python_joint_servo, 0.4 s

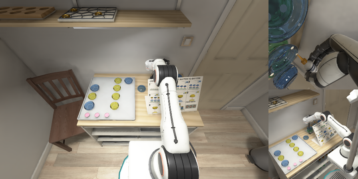R joints -1 64 62 -102 57 6, 854 -217 123, -6 -96 -28, 94 4 -34, 27, tips 23 40 177, 34 87 179, 9 89 178, -14 61 80, -31 59 73. Torso joints 586. Base. Head 0 50. Camera 20 156 828, 64 0 -77, 0 -100 0
arm.servo_j([-0.024, 1.117, 1.088, -1.777, 0.996, 0.104])
arm.gripper.move(0.027)
arm.move_thumb(0.023, 0.040, 0.177)
arm.move_index(0.034, 0.087, 0.179)
arm.move_middle(0.009, 0.089, 0.178)
arm.move_ring(-0.014, 0.061, 0.080)
arm.move_little(-0.031, 0.059, 0.073)
torso.move(0.586)
base.move(0.000, 0.000, 0.000)
head.move(-0.001, 0.881)

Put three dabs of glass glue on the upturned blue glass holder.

arm.servo_j([-0.025, 1.078, 1.092, -1.741, 1.001, 0.043])
arm.gripper.move(0.012)
arm.move_thumb(0.022, 0.049, 0.175)
arm.move_index(0.033, 0.080, 0.177)
arm.move_middle(0.009, 0.086, 0.177)
arm.move_ring(-0.015, 0.061, 0.079)
arm.move_little(-0.031, 0.059, 0.072)
